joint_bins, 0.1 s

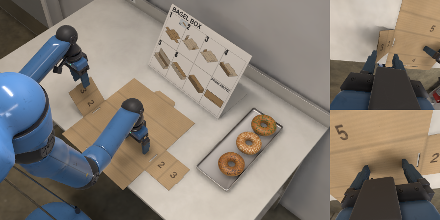R joints -18 11 72 0 -83 18, 477 -90 15, 0 0 -100, -1 -100 0, 94. L joints 2 8 99 6 -108 -1, 482 207 148, 0 -10 -99, -1 -99 10, 47. Torso joints 816. Base. Camera -57 -720 1356, 44 39 -81, 67 -74 0

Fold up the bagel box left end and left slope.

128 128 128 128 128 128 255 134 129 123 134 130 123 115 128 128 128 128
